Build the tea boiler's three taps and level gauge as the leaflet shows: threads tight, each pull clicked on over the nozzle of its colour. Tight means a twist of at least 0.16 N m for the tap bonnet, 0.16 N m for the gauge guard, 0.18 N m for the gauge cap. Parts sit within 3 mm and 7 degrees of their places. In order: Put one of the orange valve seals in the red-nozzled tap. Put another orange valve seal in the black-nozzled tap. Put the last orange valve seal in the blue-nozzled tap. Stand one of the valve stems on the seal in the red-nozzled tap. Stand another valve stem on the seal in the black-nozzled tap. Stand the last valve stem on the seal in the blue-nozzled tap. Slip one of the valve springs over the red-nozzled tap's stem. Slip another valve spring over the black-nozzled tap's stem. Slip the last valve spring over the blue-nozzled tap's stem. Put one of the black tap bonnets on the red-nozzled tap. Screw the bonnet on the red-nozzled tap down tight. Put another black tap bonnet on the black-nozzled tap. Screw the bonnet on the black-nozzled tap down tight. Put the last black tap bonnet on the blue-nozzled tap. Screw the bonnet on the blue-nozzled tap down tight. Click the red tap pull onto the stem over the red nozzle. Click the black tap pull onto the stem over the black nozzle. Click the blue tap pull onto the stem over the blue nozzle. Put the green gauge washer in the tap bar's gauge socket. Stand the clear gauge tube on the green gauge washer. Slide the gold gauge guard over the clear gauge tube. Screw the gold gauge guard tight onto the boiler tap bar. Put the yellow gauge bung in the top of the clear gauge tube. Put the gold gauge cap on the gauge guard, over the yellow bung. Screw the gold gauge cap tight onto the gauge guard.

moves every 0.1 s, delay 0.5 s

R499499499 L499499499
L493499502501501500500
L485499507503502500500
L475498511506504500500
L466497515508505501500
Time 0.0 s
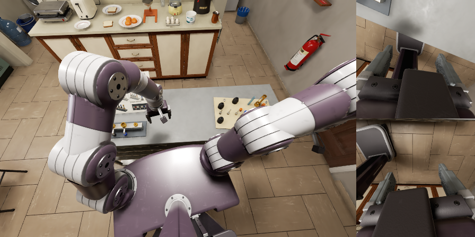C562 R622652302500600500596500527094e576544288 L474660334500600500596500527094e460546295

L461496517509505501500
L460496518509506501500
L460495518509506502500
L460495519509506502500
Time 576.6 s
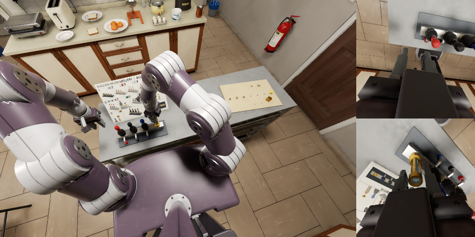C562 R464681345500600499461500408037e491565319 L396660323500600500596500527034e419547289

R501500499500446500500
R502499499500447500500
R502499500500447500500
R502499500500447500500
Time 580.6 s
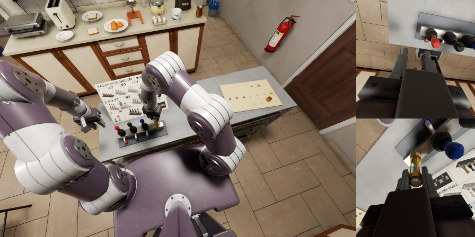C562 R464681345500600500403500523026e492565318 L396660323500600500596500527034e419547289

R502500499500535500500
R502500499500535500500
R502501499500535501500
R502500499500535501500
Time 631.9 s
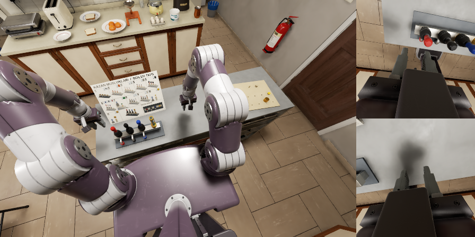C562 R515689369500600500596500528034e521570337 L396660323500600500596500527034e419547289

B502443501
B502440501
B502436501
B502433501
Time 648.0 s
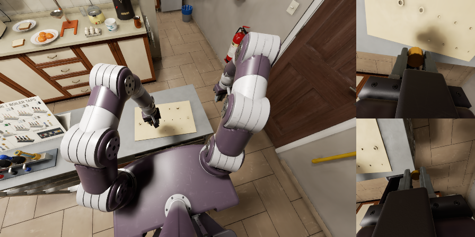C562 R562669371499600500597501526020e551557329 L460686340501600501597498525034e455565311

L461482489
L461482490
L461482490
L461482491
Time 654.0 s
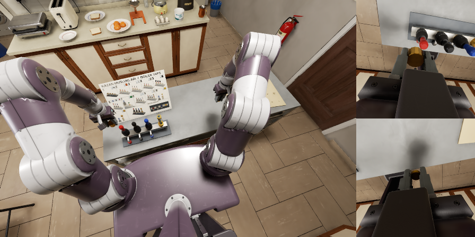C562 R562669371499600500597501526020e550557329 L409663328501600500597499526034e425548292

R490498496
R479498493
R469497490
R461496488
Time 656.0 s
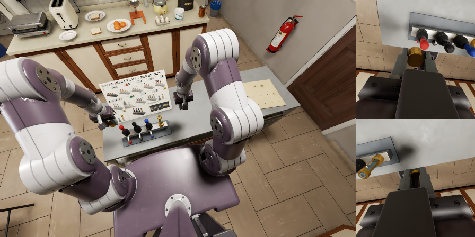C562 R504665355500600501596499526020e519550318 L410663328501600500597499526034e426548292

R469503490
R479502493
R489500497
hold
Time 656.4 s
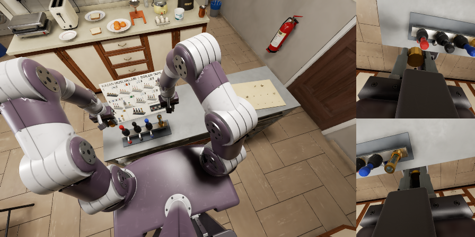C562 R486665349501600500596499527020e509551315 L410663328501600500597499526034e426548292

hold
hold
hold
hold
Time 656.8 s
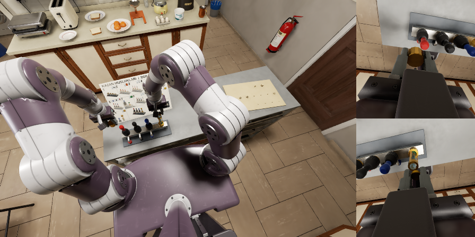C562 R472666346501600500596499527020e501554314 L410663328501600501597499526034e426548292

R502500499
hold
R502499500
hold
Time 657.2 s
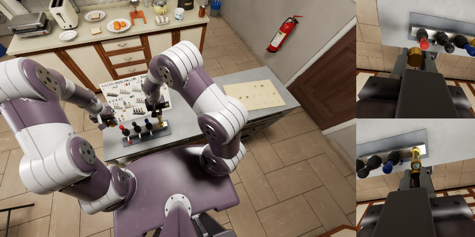C562 R471666345500600500596500527020e501555314 L410663328501600501597499526034e426548292

hold
hold
R501500500
hold
R501501500
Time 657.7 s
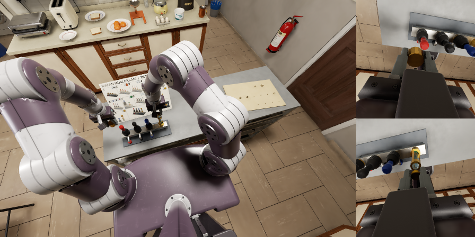C562 R471666346500600500596500527020e501555314 L410663328501600501597499526034e426548292

R501502500
R501503499
R501504499
R501504499
R501504499
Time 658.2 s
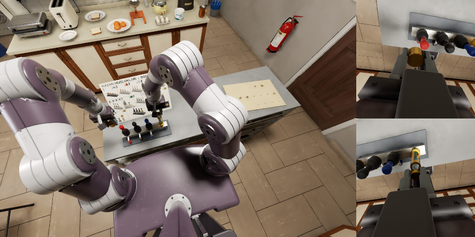C562 R471667346500600500596500527020e501555314 L410663328501600501597499526034e426548292

R501504499
R501503499
R501503499
R501504499
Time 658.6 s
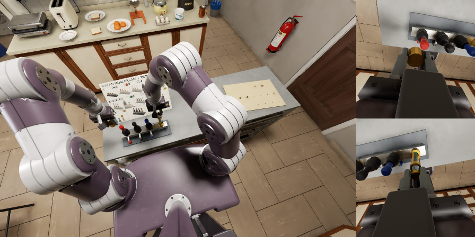C562 R471668346500600500596500527020e500556315 L410663328501600501597499526034e426548292

R501504500
R501504500
R502503499
R502503499
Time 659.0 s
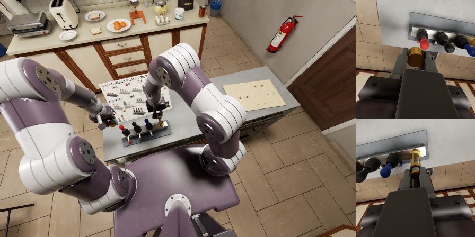C562 R471670346500600500596500527020e500557315 L410663328501600501597499526034e426548292

R501503499
R501503499
R501503499
R501503499
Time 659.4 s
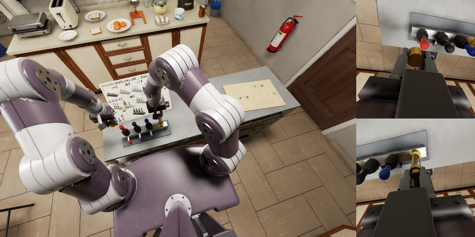C562 R471672346500600500596500527020e499558316 L410663328501600501597499526034e426548292

R501499499
hold
hold
hold
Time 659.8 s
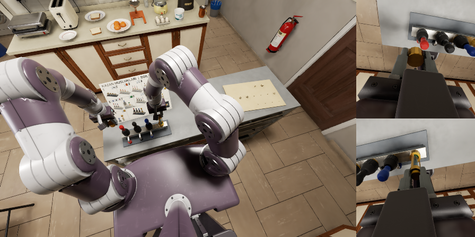C562 R471674346500600500596500527020e498559317 L410663328501600501597499526034e426548292

hold
hold
R501499499500500500512
R501499500
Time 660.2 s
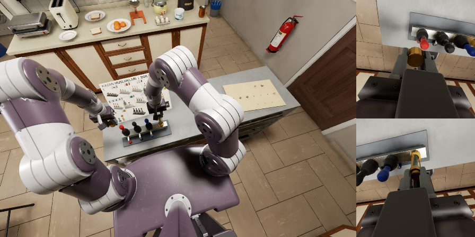C562 R471674346500600500596500527020e498560317 L410663328501600500597499526034e426548292

hold
R501493499
R501484499500500501500
R503476499
R506473500500500500505
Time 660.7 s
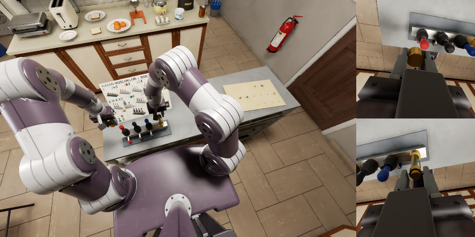C562 R471674346500600500596500527032e498560317 L410663328501600501597499526034e426548292

R515479502 L504498500500497500500
R525488505 L508498502500493500500
R532495507 L513499503500489500500
R535498508 L517499504500485500500
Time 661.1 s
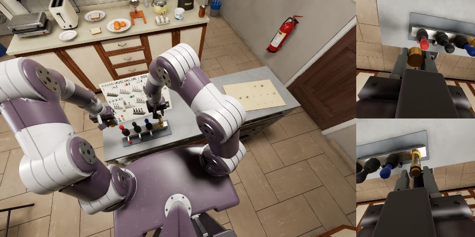C562 R471670346499600500596500527032e500557316 L410663328501600500597499526034e426548292

R536499508 L518499504500484500500
R536500508 L518498504500484500500
R536500508500500499503 L517498504501484500500
R536499508 L517499504501484500500
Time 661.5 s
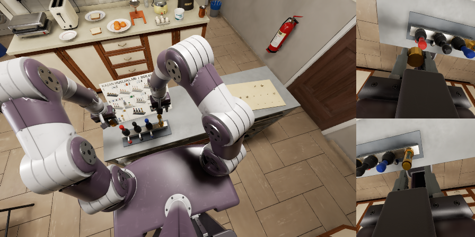C562 R479662348499600500596501527037e506551313 L412663329501600500595499533034e427548293

R536499508 L517499504500483499500
R535499508501499500497 L518499504500483499500
R535500508 L518499504500484500500
R535500508500500499500 L517499504500484500500
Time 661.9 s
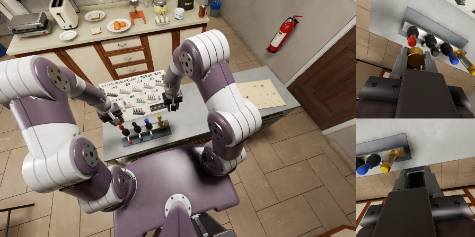C562 R494662352499600500596501527037e514549315 L419663330500600500584500555034e431548294

R536499508 L517499504500484500500
R536499508 L517499504500484499500
R536499508 L517498504501484499500
R535499508500500499503 L517498504501484500500
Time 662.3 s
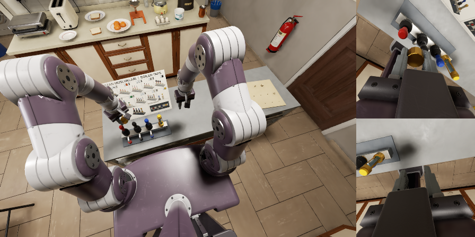C562 R509662356498600500596501528037e522548317 L427663333500600500567500574034e435547295

R535500508 L516499504500483500500
R535500507 L516499504500483499500
R528499506 L516499504500484499500
R519499504 L516499504500484500500
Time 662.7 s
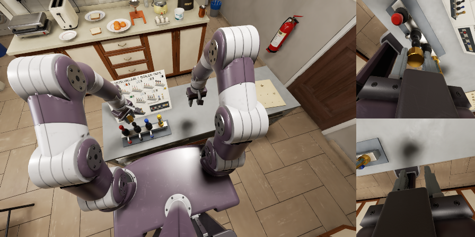C562 R524662359499600500596501527037e530548318 L434663335500600500547500588034e439548296

R510499501 L516499504500484500500
L516499504500484500500
R500499499 L516499503500484500500
L516499503501484499500
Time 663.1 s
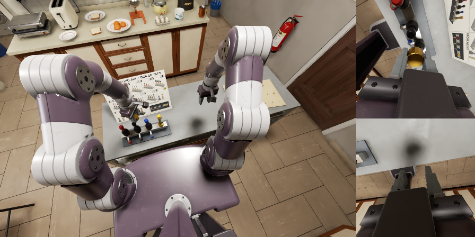C562 R539662363499600500596501527040e537549321 L441663337500600500523500597034e442548297

L516499504501484499500
L517499504500484500500
L517499504500484500500
L517499504500484499500
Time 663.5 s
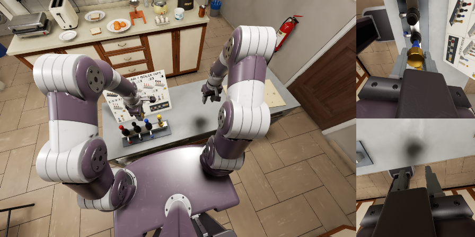C562 R543662364499600500596501527040e540549321 L448663339499600500498500600034e447549298

L517500504500483499500
L518500504500483500500
L520501504501484500500
L520501504501484500500
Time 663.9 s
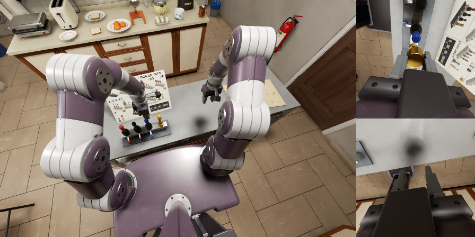C562 R543662364500600500596501527040e540549321 L456663342499600500473500596034e451550299

L516501503500487499500
L511500502500491499500
L505500500
L502500499501499500500
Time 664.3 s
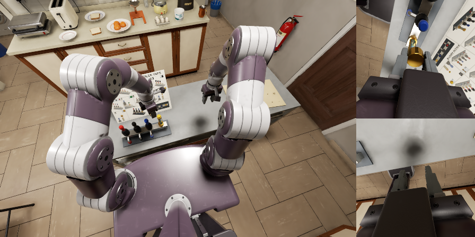C562 R543662364500600500596501527040e540549321 L464663344499600500450500586034e455551301

L500499499
hold
hold
hold
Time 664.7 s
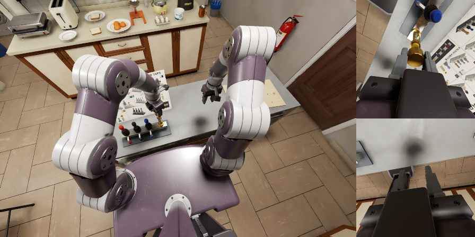C562 R543662364499600500596501527040e540549321 L470664345500600500435500576034e459553302

hold
R498499498
hold
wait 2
L499499498500499500500
